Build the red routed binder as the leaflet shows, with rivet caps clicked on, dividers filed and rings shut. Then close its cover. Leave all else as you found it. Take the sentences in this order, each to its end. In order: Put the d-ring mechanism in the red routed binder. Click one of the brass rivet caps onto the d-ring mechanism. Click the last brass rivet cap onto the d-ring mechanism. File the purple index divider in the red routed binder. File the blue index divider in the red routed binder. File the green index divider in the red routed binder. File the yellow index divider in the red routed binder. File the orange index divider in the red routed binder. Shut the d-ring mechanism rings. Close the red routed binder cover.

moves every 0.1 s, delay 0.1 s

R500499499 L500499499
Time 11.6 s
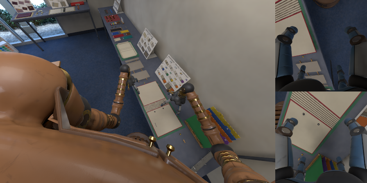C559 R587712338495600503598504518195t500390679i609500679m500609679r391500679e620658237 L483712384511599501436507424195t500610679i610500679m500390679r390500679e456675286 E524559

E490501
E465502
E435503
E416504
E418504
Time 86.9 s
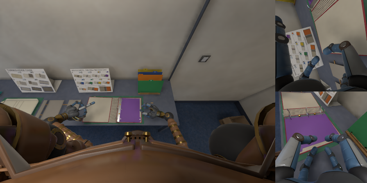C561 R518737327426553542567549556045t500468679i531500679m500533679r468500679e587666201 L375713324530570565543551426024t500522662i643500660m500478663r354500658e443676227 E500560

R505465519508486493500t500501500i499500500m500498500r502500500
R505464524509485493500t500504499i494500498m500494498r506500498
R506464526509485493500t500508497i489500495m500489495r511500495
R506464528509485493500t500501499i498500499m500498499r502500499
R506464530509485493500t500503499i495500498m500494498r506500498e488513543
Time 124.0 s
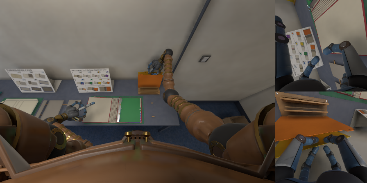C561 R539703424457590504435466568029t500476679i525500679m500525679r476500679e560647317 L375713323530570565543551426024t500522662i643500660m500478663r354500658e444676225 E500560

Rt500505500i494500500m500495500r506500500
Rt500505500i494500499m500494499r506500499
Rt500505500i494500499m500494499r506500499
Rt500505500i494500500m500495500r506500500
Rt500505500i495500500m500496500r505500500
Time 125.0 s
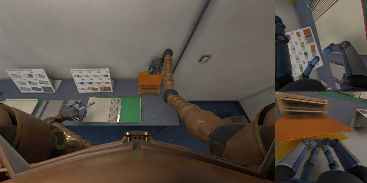C561 R539703424457590504435466568007t500487680i512500681m500513680r487500680e560647317 L375713323530570565543551426024t500522662i643500660m500478663r354500658e444676225 E500560

Rt500527481i464501470m501465471r537500470
Rt500528479i461501467m501462468r540500467
R501497499t500526481i463500469m500464470r538500469
R501487498i463500469
R501477498r537499470
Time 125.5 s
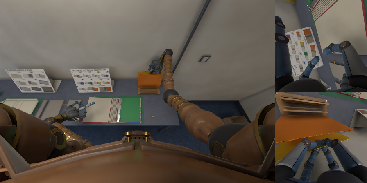C561 R539702424457590504435466568001t500490678i510500678m500510678r490500678e560647317 L375713323530570565543551426024t500522662i643500660m500478663r354500658e444676225 E500560

R500474498499500500500
R497473498498500502500
R489466499499499509500
R481459500500499516500
R474460499499499520500
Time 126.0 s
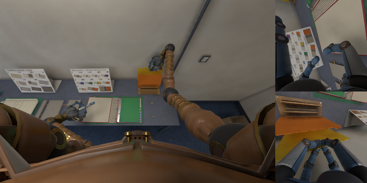C561 R535685423449586503438461569001t500490678i510500678m499510678r490500678e559644320 L375713323530570565543551426024t500522662i643500660m500478663r354500658e444676225 E500560

R469466498499499522500e490492508
R466473498500499524500e488495505
R465477498500499525500
R464482497499499525500
R462485498500499525500
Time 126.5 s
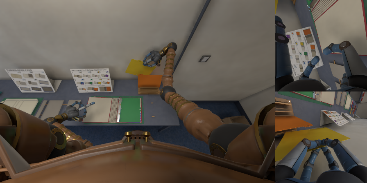C561 R516668423418557501459440568001t500490678i510500678m499510678r490500678e553643321 L375713323530570565543551426024t500522662i643500660m500478663r354500658e444676225 E500560

R460489498500499525500
R459491497499500524500
R461493492496502521500
R465496486492505517500
R474502476486508511500
